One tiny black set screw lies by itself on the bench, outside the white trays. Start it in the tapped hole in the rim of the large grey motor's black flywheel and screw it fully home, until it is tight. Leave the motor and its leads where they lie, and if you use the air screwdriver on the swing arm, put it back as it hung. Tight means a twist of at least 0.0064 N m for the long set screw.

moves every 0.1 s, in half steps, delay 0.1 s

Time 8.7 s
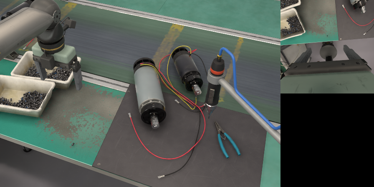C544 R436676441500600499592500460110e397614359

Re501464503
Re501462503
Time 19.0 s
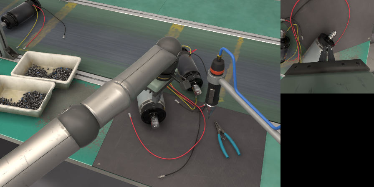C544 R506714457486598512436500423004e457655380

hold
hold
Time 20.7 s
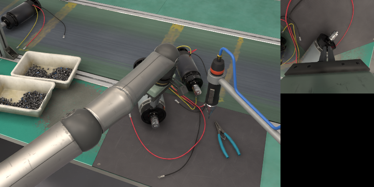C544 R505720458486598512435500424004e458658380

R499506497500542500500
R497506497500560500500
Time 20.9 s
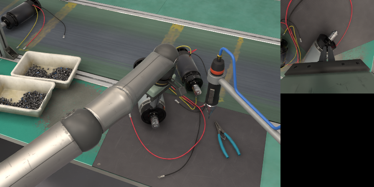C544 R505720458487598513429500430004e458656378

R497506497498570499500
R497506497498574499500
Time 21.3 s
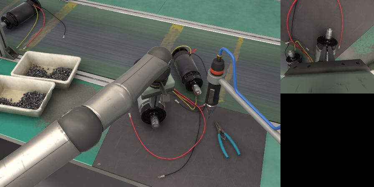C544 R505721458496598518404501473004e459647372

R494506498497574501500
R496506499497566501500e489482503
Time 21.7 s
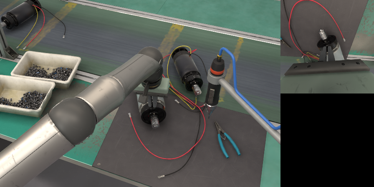C544 R504721458506598518404501528004e457641372

R499506497498516499500
hold
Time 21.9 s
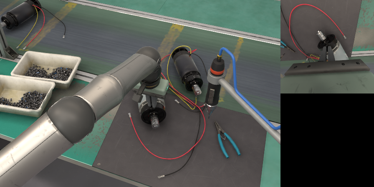C544 R504721458508598517408500540004e456640372

hold
hold
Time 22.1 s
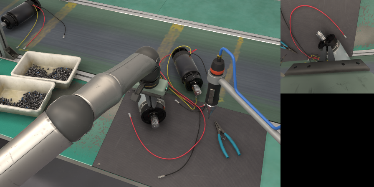C544 R503721458509598517409501542004e455639372

R500500500500500500500
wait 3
R500500500500500500514
R500500500500500500513
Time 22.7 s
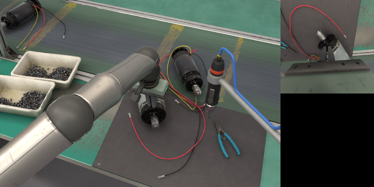C544 R503721458509598517409501542004e455639372

hold
hold
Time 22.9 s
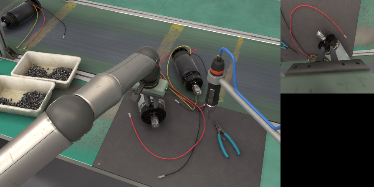C544 R503721458509598517409501542017e455639372

R500498500
R500492500499500502500
R500486494496498501504
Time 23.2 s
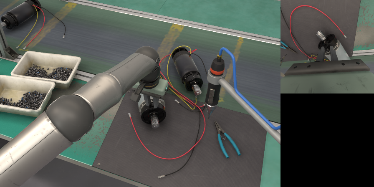C544 R503720458509598517409501542017e455639372

R502484482490494497500
R508486469482486490506
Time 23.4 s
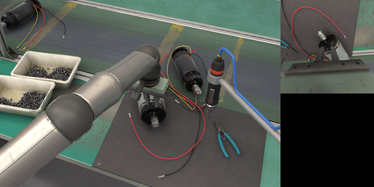C544 R504719457509599515409502541021e455639372

R516498449468474483500
R525508435456466480507
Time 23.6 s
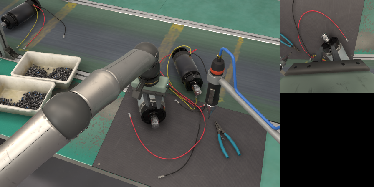C544 R505717452513599507406510534027e454637372

R533506429450462478500
R538500433449460475506
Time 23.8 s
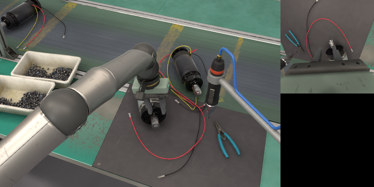C544 R508718445521597492404522517034e453636374

R544490441447460475500
R547480450447460475507
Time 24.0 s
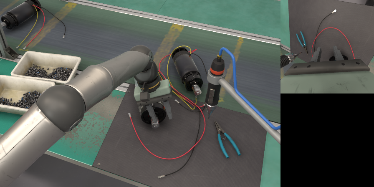C544 R513718437533592477406533497040e451635376

R549470459448460473500
R550462470450460473506
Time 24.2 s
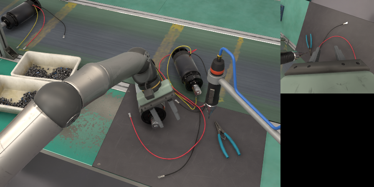C544 R518715432546582466411539475047e449635379

R549456484449460475500
R547452496447460475507
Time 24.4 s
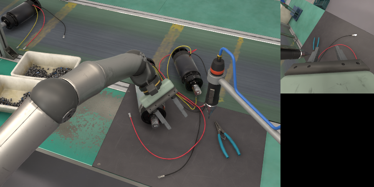C544 R524711429559570460421541455053e447635381

R543448510447460475500
R539446523448460473506
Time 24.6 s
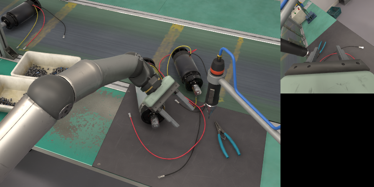C544 R529705429572555457433536435060e445635384

R535444536450460473500
R527446546451460476506
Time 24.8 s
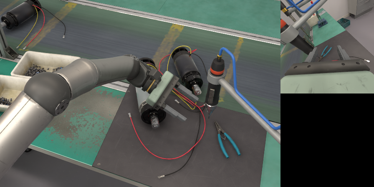C544 R533699432583539460448528419066e442635387

R520450555453462477500
R512460554459466478500
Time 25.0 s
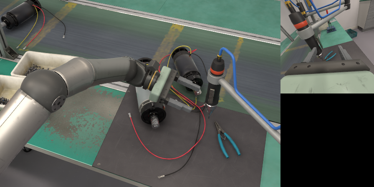C544 R536692438591524467463516408072e440636390

R506472542469476484500
R500484525482486490500
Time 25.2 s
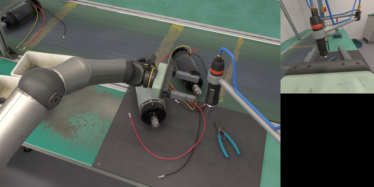C544 R537688444596512476475504403072e437637392

R500494513
R499498502498498499505
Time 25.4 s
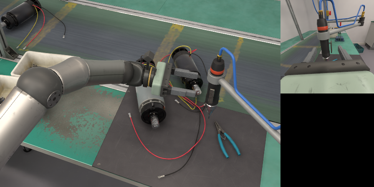C544 R537687446597508479479499402072e436637393

R501500498
R500500500500500500497
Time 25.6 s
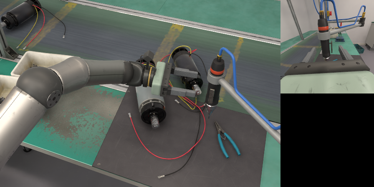C544 R537687446597508479479499402077e436637393

hold
hold
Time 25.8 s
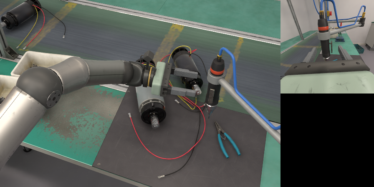C544 R537687446597508479479499402074e436637393

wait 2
R501500498
R503500499
hold
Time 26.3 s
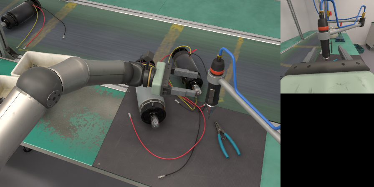C544 R537687446597508479479499402074e436637393

hold
hold
R509500497500500500503
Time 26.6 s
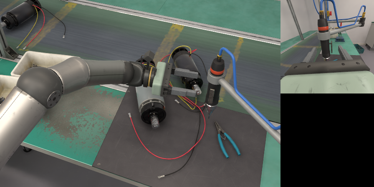C544 R538687446597508479479499402074e436637393

R525500495500500500495
R542498493
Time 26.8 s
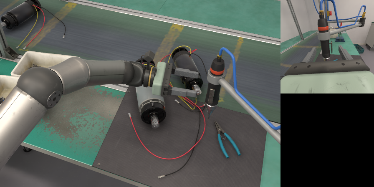C544 R538687446597508479479499402077e437637393

R556498491503500499495
R562498489
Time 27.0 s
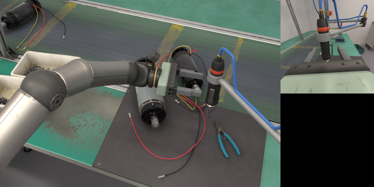C544 R543686445597508479479499402069e439639393

R562496489
R547496492
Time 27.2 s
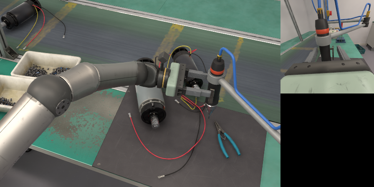C544 R550686444597508479479500402065e442643392

R531498495
R513498498
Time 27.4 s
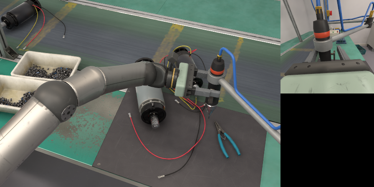C544 R556686443597508479479500402065e444647392

R504500499500498500503
R500500500
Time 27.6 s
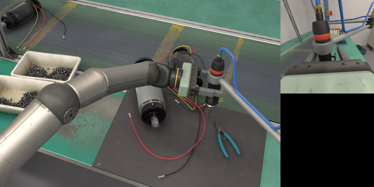C544 R558686442597508479479500402065e445648391

R500500500500500500485
hold
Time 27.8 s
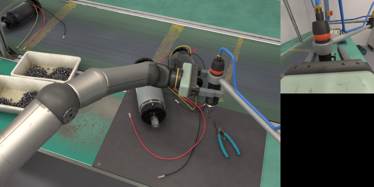C544 R558686442598508480480500402068e445647391

hold
R500502500500500500497
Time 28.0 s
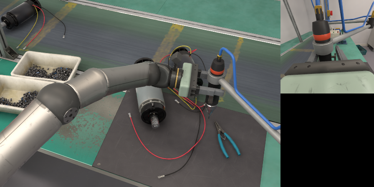C544 R558686443598508479479500402052e445648391

hold
hold
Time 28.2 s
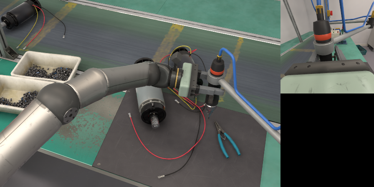C544 R558686443598508480479500402050e445648391

hold
hold
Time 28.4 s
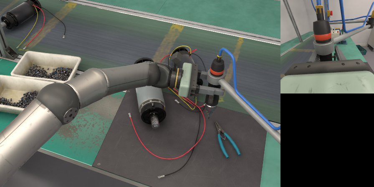C544 R558686443598508480479500402050e445648391

hold
R500500500500500500504
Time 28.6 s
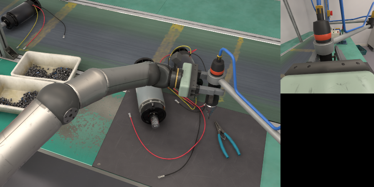C544 R558686443598508480479500402050e445648391

hold
R500500500500500500496
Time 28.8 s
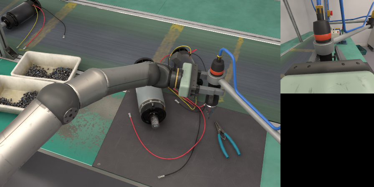C544 R558686442598508480480500402055e445648391

hold
hold
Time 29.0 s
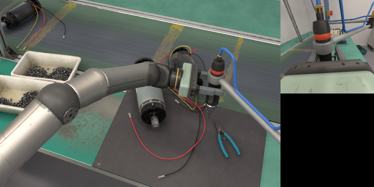C544 R558686443598508480480500402051e445648391

R499494502
R497484501
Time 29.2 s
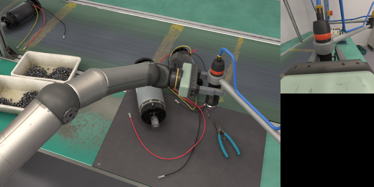C544 R558686442598508480480500402052e445648391

R493468502
R491458503
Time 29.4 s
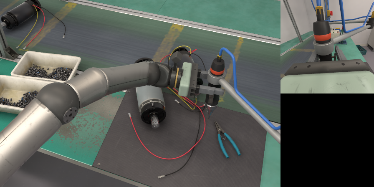C544 R558685443598508480480500402052e445647391

R479456508503498499500
R464462514503494499500
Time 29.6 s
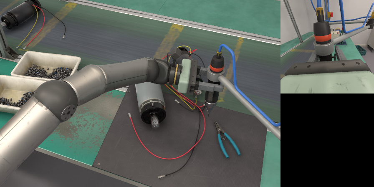C544 R557681443598508480480499402052e444644391

R443474522501490498500
R426486527500488500500
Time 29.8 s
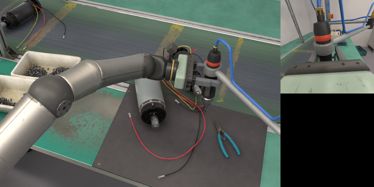C544 R553677444598508482482500402051e441639390

R419492531502486501500
R415494529502484501500
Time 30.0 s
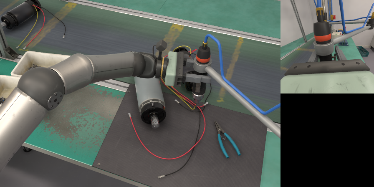C544 R545676447599508487487499401052e437633390

R412496531502482501500
R412496531502482501500
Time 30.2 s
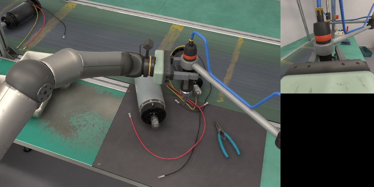C544 R535675451599508493493500400051e433627389

R417498528500484500500
R425498524500486500500
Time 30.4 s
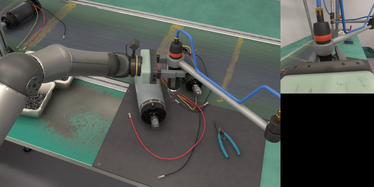C544 R525675454600508501501500400051e428622388

R443498520502488501500
R465498512502492501500
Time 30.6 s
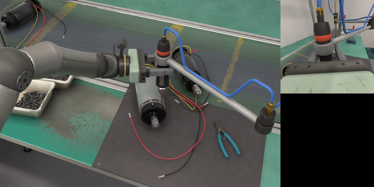C544 R517675457600508506507500400052e424618388

R484498505
R495500503
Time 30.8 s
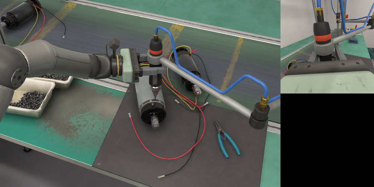C544 R513675458599508510510500401052e422616388

R500498500
hold
